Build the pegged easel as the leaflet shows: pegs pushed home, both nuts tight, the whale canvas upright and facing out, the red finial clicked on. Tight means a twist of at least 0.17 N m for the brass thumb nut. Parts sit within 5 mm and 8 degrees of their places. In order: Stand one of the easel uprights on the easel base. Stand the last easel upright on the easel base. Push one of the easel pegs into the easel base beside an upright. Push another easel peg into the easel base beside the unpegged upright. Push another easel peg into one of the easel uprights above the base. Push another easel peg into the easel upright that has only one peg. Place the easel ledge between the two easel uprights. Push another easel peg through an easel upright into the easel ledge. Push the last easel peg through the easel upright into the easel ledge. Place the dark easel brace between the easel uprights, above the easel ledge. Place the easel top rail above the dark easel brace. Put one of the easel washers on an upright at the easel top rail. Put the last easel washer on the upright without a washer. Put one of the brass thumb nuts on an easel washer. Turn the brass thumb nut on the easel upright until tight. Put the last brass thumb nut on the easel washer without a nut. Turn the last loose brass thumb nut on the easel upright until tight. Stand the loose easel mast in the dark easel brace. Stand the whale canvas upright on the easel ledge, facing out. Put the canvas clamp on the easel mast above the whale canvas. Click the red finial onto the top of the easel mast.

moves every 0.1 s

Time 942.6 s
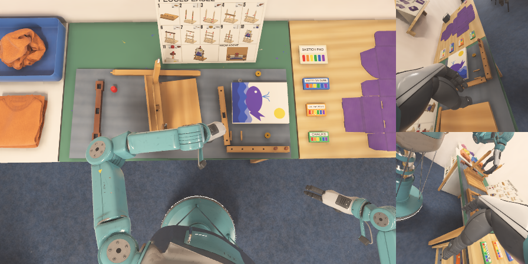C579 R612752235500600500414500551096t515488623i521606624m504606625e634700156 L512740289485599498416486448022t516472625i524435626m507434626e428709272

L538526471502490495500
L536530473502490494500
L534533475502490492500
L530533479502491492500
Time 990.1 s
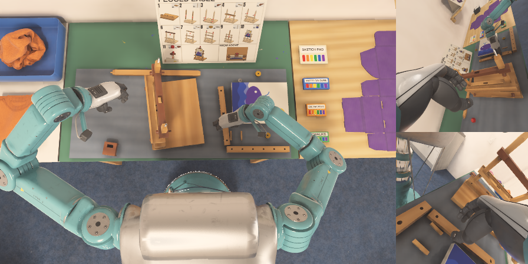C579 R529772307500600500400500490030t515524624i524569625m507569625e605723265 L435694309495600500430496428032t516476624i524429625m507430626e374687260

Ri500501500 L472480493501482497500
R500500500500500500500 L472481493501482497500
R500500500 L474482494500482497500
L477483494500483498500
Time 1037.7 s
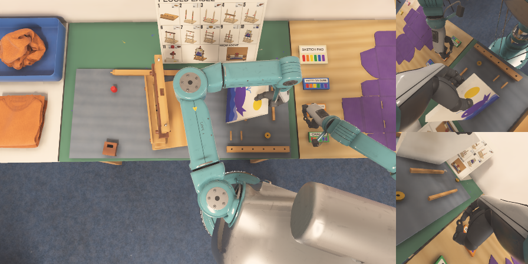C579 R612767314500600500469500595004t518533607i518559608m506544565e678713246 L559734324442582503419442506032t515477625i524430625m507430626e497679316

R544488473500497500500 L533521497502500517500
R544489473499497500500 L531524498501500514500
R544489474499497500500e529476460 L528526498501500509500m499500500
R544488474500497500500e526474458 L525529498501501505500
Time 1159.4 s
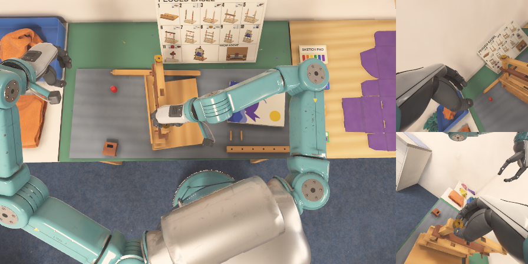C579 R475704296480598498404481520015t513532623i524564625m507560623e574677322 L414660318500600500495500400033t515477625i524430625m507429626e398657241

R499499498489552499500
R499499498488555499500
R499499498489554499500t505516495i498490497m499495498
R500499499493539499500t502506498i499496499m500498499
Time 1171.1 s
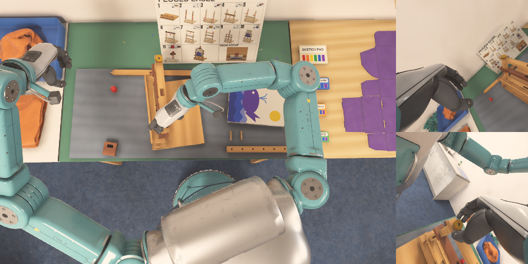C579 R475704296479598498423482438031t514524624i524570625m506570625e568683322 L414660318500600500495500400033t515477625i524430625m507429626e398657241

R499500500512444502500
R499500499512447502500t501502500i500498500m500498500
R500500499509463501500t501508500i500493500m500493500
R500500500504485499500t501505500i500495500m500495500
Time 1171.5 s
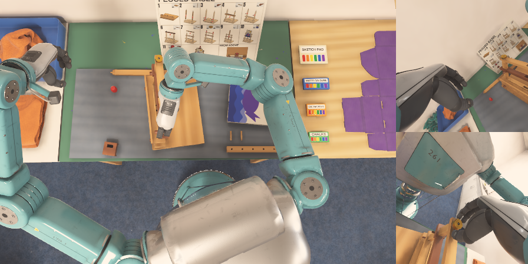C579 R474703295478597497482493402026t515526624i524567625m506568625e551684320 L414660318500600500495500400033t515477625i524430625m507429626e398657241

R501501501498516498500t501506499i500498500m500498500
R501501501492541498500t501513496i499494498m500496498e537504507
R502500500489553498500t502521493i498490497m500492497
R502500499488555499500i498489497
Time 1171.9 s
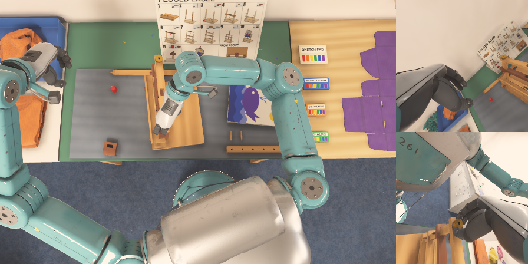C579 R474704296479598498450488414018t514531623i524565625m506564624e562684322 L414660319500600500495500400033t515477625i524430625m507429626e398657241

R501500498489553499500t504519494i498487496m500493498
R501499498489549499500t505519494
R500499498489547500500i498487496
R500500498490547500500t505520493
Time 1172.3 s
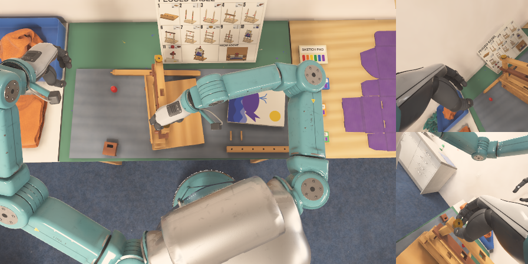C579 R475704296480598498404480481015t513532623i524565625m507561624e574680322 L414660319500600500495500400033t515477625i524430625m507429626e398657241

R500500497490548499500
R500499497489550499500
R499499497489552499500
R499499498489555499500
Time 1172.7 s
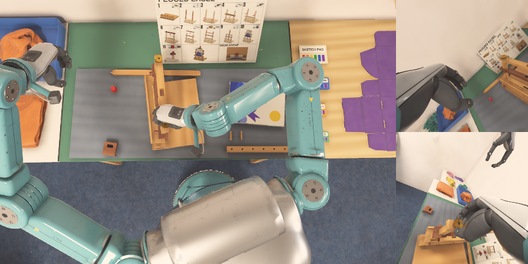C579 R475704296480598497415485551015t513533623i524565625m507562624e567675322 L414660319500600500495500400033t515477625i524430625m507429626e398657241

R499499498490552499500t505514495i499491497m499495498
R499499498494535499500t501504499i500497499m500499499
R499499499498512500500t500499500i500501500m500501500
R500500500504482501500t500499500m501501500
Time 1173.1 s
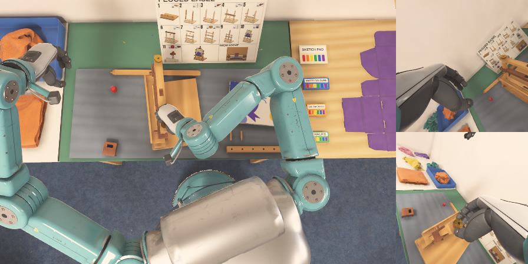C579 R475704295480598497449492586017t513532623i524566625m506563624e554671320 L414660318500600500495500400033t515477625i524430625m507429626e398657241

R500500500509458501500t500498500i499502500m500502500
R501500500512446501500t500498500i500502500m500503500
R500500500512445502500t500496500i500504500m500504500e543515503
R500500500511448502500t500497500m500504500e532504500
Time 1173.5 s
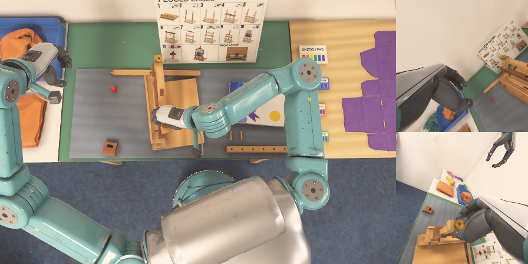C579 R475704295480598498407482533023t513529624i524569625m506566624e570677322 L414660318500600500495500400033t515477625i524430625m507429626e398657241

R500499501510452502500i500501500m500502500
R499499502509453502500t501498500i500499500
R499500502509453502500t501497501i500499500m500501501
R499500501510452502500t502497501e477519500
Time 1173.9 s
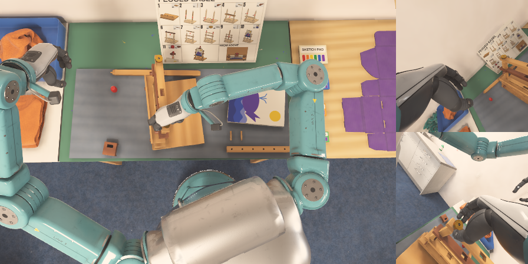C579 R475704295480598497406480473027t513527623i524570625m506568624e573680322 L414660318500600500495500400033t515477625i524430625m507429626e398657241

R499500500511449502500m500502501
R499500500512445502500
R499500500512444502500
R499500499511451501500t500505500i500496500m500496500
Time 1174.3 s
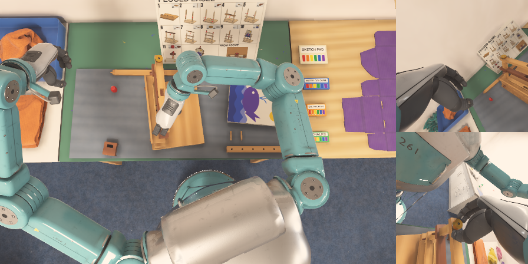C579 R474704296478598497459488409030t515524624i524569625m506570625e557684321 L414660318500600500495500400033t515477625i524430625m507429626e398657241

R500500499508469500500i500490500m500490500
R501500499504485499500t500505500i500495500
Rt500505500i500495500m500495500
R500500501501499500500t500503499i500498499m500500499
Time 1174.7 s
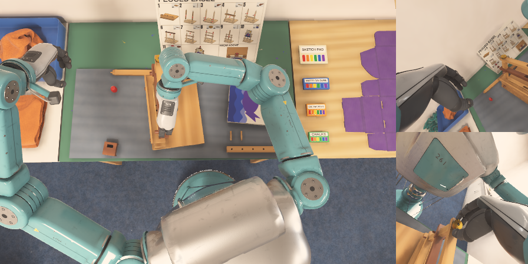C579 R474703295479598497488494401019t515528625i524564626m506561625e549683319 L414660318500600500495500400033t515477625i524430625m507429626e398657241

Rt501510497i499494498m500498498
Rt502515495i498491497m499494497
R500500500500502500500i498490497
R501500500496518499500t502514496m500494498e518501505
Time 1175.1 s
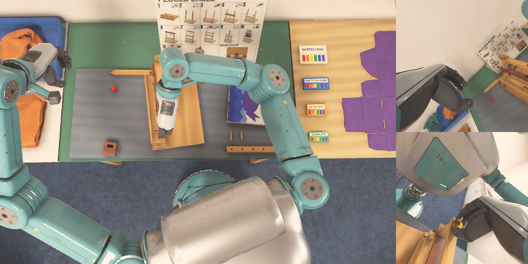C579 R474704296479598497487495401016t515531624i524564625m506560624e549683319 L414660318500600500495500400033t515477625i524430625m507429626e398657241

R501500500492539498500t502514496i499489497
R502500500489552498500t502515496
R501500500488556499500t503518494i498488496m500494498
R501500499488553499500t504520493i497488496m499493497e542491502
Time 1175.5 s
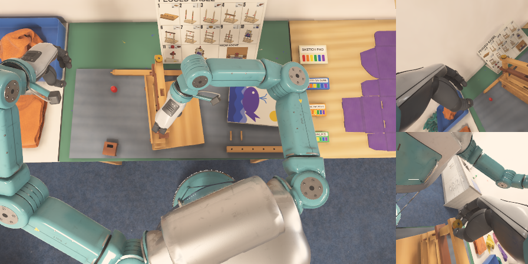C579 R474704296480598498429484431015t513531624i525563625m507560624e565684322 L414660318500600500495500400033t515477625i524430625m507429626e398657241

R501500499489549500500t505521493i497487496m499492497
R501500498490547500500
R501500498490547499500m500493497e508489500
R500500498489547499500
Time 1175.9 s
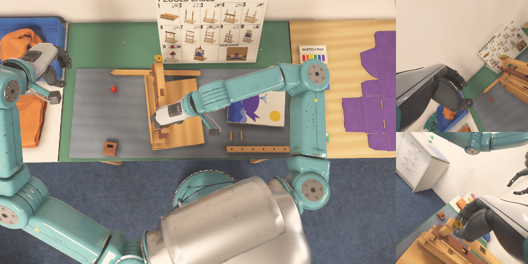C579 R475704296480598498402480494015t513531624i524562626m506559624e575678322 L414660318500600500495500400033t515477625i524430625m507429626e398657241

R500500497489549499500
R500500497489552499500
R499500497489555499500t506521492
R498500498489554499500t505517495i498489497m500494498
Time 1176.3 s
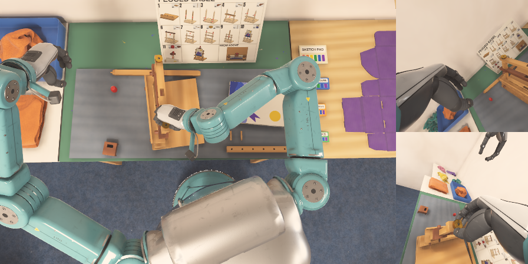C579 R475704295480598497424486564015t513531624i524563626m506559624e564673322 L414660318500600500495500400033t515477625i524430625m507429626e398657241

R499499499493539499500t502507498i499496499m500498499
R500500499497518499500t499499500i500500499m500501500
R500500500503488500500t499499500i500501500m500501500
R500500500508461500500t500498500i500502500m500502500e536509506
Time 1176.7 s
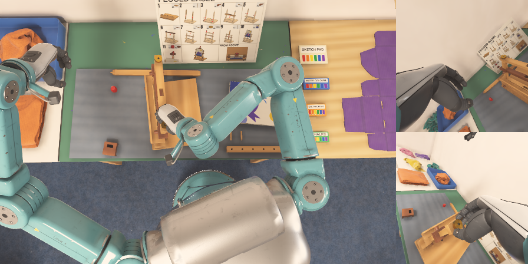C579 R474704295479598497444490582018t513529624i524564626m506561624e556671321 L414660318500600500495500400033t515477625i524430625m507429626e398657241

R501500500511447501500t500498500i500502500m500502500
R501501500512445502500t501495500i500505500m500506500
R500500500511448502500i499505499m500508500e533507500
R499500501510452502500t502496501i499504500m500509501
